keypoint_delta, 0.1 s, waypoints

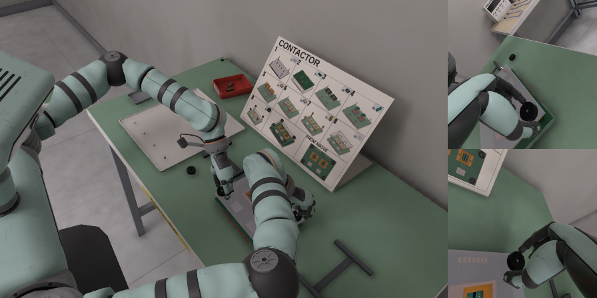R 182 729 502, 0 100 0, 100 0 -10, 23, tips 12 15 105, 13 64 106, 6 37 62. L -5 730 581, -1 100 0, -48 0 87, 22, tips 12 -16 104, 13 -63 105, 5 -37 61. Base. Camera 1647, 0 70 71, 100 0 0

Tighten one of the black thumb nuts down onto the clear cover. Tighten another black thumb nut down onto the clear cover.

R499499500500499477502499522t500500500i500500500m500500500 L499499500490500484512500517t500500500i500500500m500500501 B500499500
